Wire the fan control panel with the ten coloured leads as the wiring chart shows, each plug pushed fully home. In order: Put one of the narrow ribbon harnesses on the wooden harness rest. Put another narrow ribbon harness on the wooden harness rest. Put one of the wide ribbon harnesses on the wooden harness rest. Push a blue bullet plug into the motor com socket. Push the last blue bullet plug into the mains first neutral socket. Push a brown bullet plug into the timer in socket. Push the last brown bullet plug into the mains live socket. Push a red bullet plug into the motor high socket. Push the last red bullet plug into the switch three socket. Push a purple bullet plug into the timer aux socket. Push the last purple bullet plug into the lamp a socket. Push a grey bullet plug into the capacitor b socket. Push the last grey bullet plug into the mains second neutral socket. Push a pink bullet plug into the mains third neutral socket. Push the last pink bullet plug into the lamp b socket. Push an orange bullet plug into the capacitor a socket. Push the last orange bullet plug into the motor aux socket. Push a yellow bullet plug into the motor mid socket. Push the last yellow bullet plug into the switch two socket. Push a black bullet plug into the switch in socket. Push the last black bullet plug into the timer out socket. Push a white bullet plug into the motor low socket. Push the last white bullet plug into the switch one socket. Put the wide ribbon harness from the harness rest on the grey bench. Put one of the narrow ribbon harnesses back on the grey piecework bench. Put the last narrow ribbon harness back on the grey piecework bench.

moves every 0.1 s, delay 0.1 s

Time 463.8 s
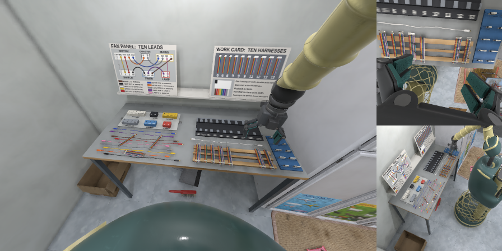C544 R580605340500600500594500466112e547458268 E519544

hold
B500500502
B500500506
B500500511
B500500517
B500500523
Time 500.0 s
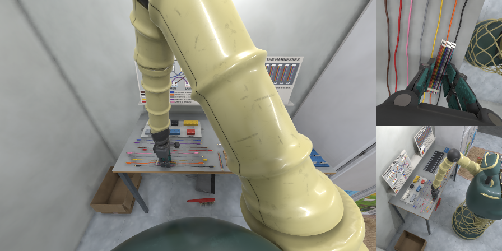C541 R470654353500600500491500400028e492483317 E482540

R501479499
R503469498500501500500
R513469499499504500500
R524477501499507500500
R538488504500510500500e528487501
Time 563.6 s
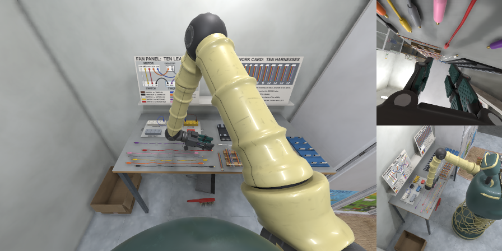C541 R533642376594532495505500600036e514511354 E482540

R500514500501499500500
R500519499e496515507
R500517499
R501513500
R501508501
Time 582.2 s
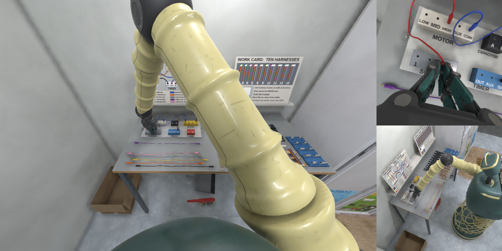C541 R443646411500594534600500498008e489498332 E482540

hold
hold
R500505500
R500503500498500500514
R500501500498500500509
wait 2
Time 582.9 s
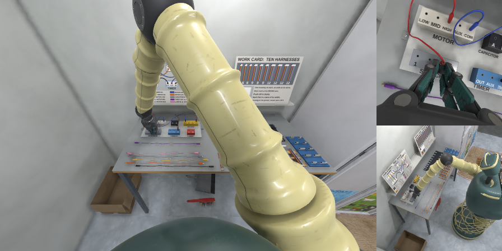C541 R443646410500595533600500498018e490498332 E482540

R500499500
R500499500
hold
hold
hold
R500494497
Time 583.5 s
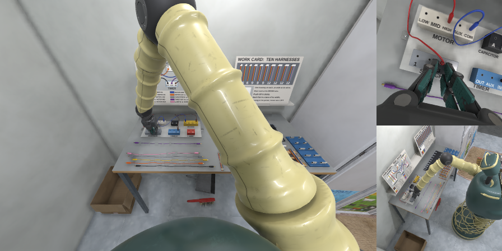C541 R443646410500595532600500498018e491498332 E482540

R500486495
R500474491
R500464487
R501456487e518471481
R501451488e523471482
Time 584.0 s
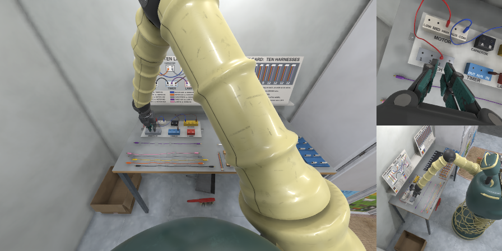C541 R443633406500595533600501498018e494490327 E482540

R499448488499501501500e528472484
R498451487497503502500e531475488
R494466488493507506500
R489484491489511511500
R487501495485515515500
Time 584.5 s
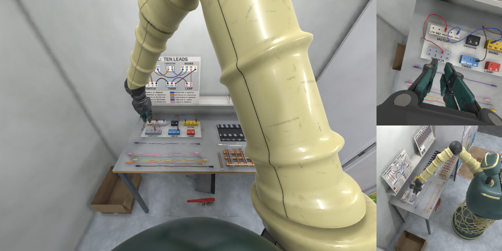C541 R441610400496596527599507491018e509477320 E482540

R486510497482517517500
R485513496481518518500
R485513496482518519500
R485513496482518520500
R486514496482518520522
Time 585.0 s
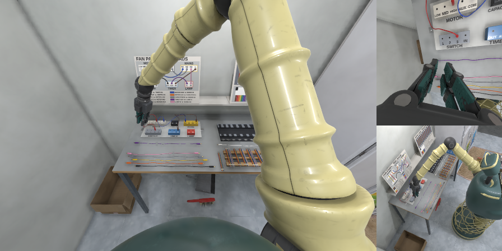C541 R433615397468595502584529454018e527486338 E482540

R488515497481518519500e546540541
R488515497481519519500e547546540
R488515498482519520500e547550537
R488515497482518520500e547556536
R489517497482518520500e548564535
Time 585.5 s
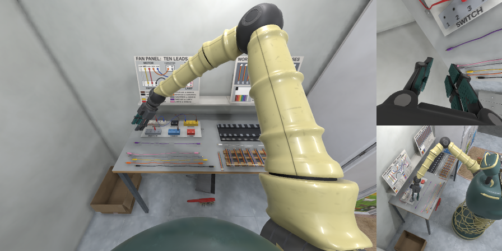C541 R426622395435576490550532420040e550506358 E482540

R489518498482518519500e547572532
R490517499483517518500e542573526
R491516498484516517500e538572520
R493516497487514515500e533575516
R495517498489512512500e530573511
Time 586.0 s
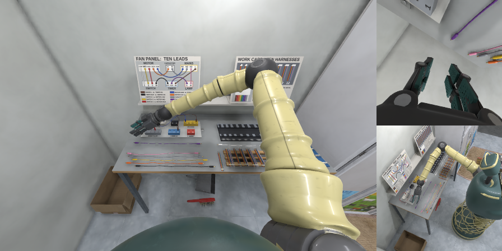C541 R420630394413548495514515402040e571541372 E482540

R496518499490510511500e525573507
R497519499492509509500e523570503
R498520499494507507500
R499518499496504505500
R500512500
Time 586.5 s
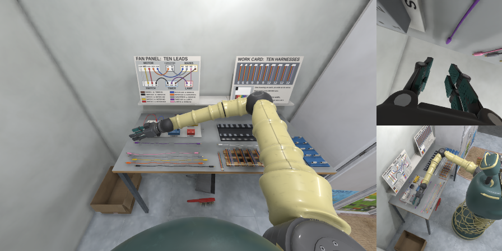C541 R418640393406534503497501400040e583575375 E482540

R500506500
R500502499
hold
hold
hold
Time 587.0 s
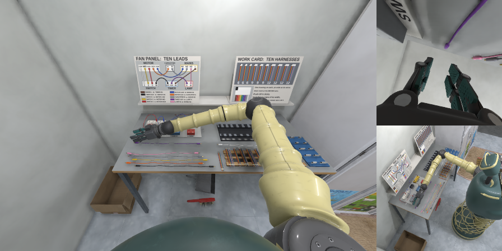C541 R418642393405532503496500400040e584582375 E482540

R500503499500500500481
R500508500
R499514500
R498519499
R499518499
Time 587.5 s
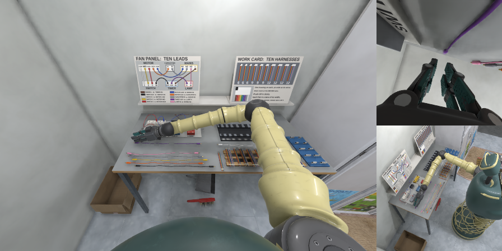C541 R418648393405533503496500400021e584587375 E482540

R499513500
R500508500
R500505500
R500502500500501500500
hold
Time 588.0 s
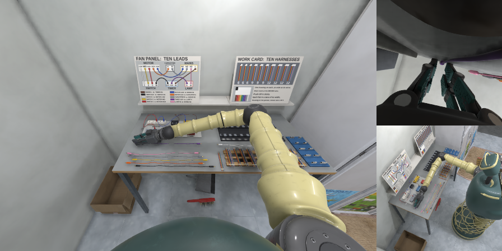C541 R418652393405532504496500400021e584591374 E482540

hold
hold
R499501499500500500490
R499501500500500500490
R499501500500500500490
R500501500500500500489
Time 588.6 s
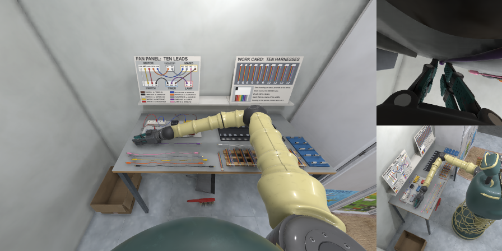C541 R418652393405532504496500400010e584592374 E482540

hold
hold
hold
hold
R499495500
R499487500
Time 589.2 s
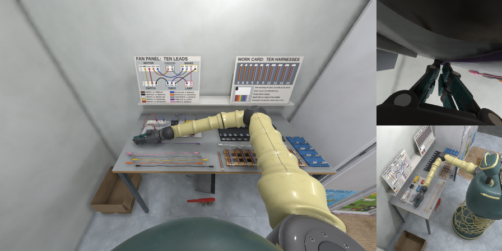C541 R418652393405532504496500400008e584592374 E482540

R500472500501499499500
R503461500501498498500
R506464501503496496500
R509473502506494493500e493434499
R511480504508492491500
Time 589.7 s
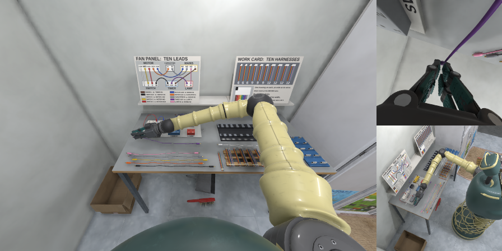C541 R419638394406534502498503400008e584574375 E482540

R515486506510489489500
R519490507511488487500e483433490
R522490508513486485500e483434486
R526490509516484482500e476430482
R529490509518482481500e468425476
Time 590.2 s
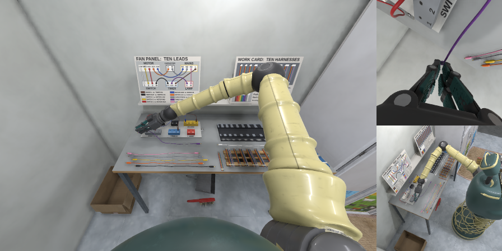C541 R428630397415552493520520404008e578540371 E482540

R529490509518482480500e464429473
R529489509518482480500
R530490510518482480500
R529492509518482480500
R528493508518482480500
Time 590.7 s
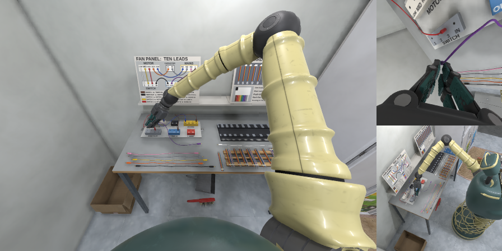C541 R445624401441581491559535427008e562507358 E482540

R528493508518482480500
R530493508518482480500
R531493508518482480500e465468468
R532494507518482480500
R532496507517483481500
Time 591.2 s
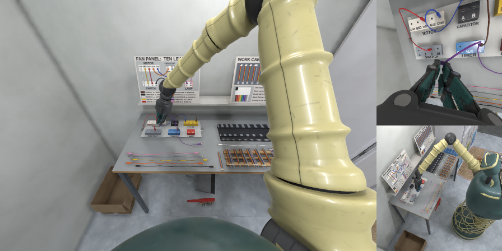C541 R463620406477597509591525467008e542484339 E482540

R530498508517483482500
R525504507515485484500
R520513504512489487500
R512519502507493492500
R505521501503496496500
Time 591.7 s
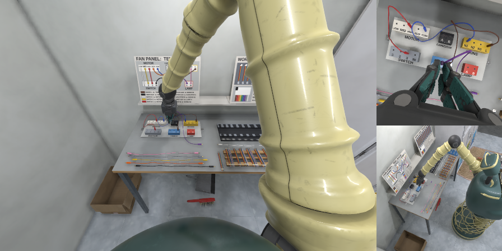C541 R476623409499595531600503496008e522477327 E482540

R502517501
R500509500501500499500
R499502499
hold
hold
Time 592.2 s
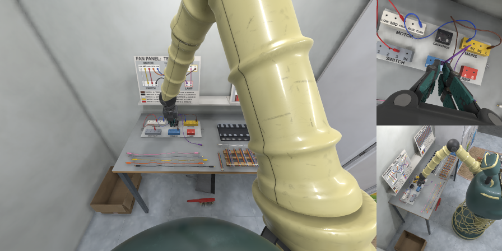C541 R477628409501595533600500497008e516480327 E482540

hold
R500500500
hold
hold
hold
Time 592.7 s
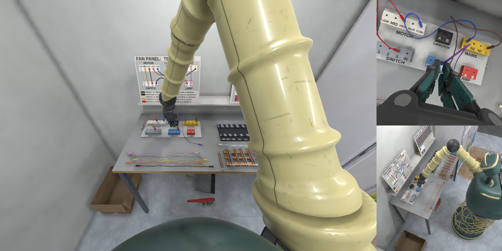C541 R477628409501595533600500497008e516480327 E482540

hold
hold
hold
hold
hold
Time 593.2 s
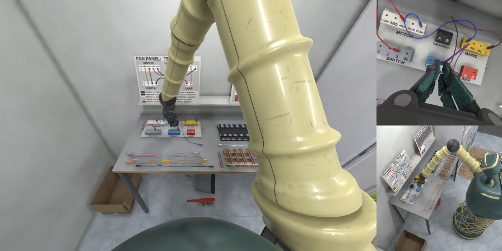C541 R477628409501595533600500497008e516480327 E482540

hold
hold
hold
hold
hold
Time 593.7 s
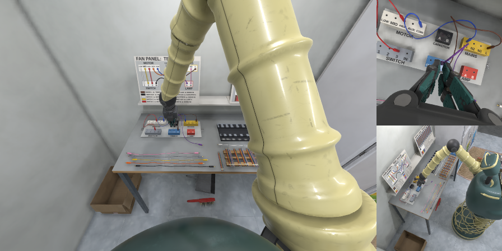C541 R477628409501595533600500497008e516480327 E482540

hold
hold
hold
hold
hold
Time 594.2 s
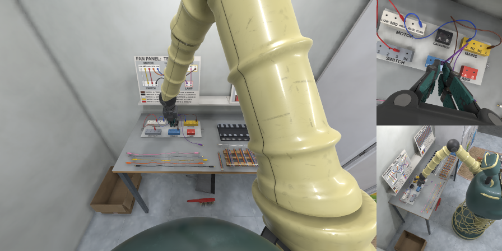C541 R477628409501595533600500497008e516480327 E482540

hold
hold
hold
hold
hold
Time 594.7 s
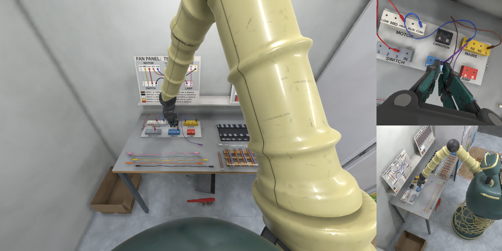C541 R477628409501595533600500497008e516480327 E482540

hold
hold
hold
hold
hold
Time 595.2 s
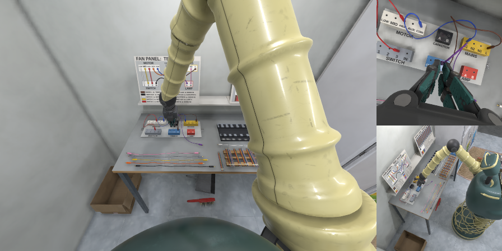C541 R477628409501595533600500497008e516480327 E482540

hold
hold
R500502500
R499507500
R499516500
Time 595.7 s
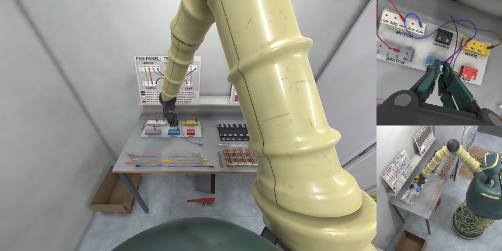C541 R477629409501595533600500497008e516480327 E482540

R499524501
R499526501
R499523500500499501500
R500517500e495510509
R500510501e497507506
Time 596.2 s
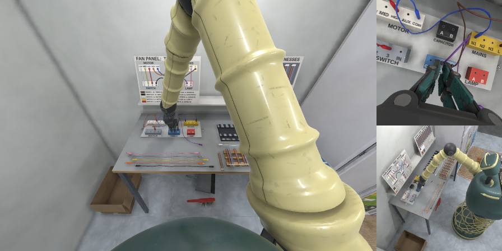C541 R477640410500595532600500498008e509486332 E482540

R500507500e496505503
R500507499e495504502
R500508500e495505503
R499510500e496506505
R499510500e498506505
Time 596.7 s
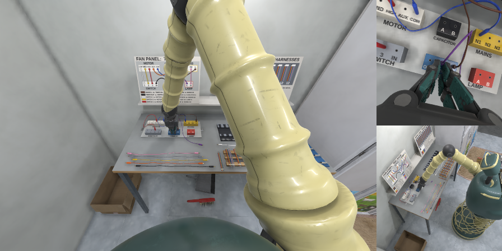C541 R477645410500594533600501498008e506489334 E482540

R500507500
hold
R500507500
hold
hold
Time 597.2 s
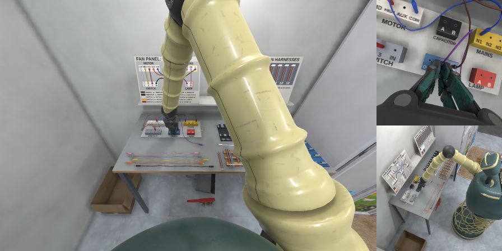C541 R477645410500594534600501498008e504490333 E482540

R499505500
R499502500498500500514
R499501500498500500509
hold
hold
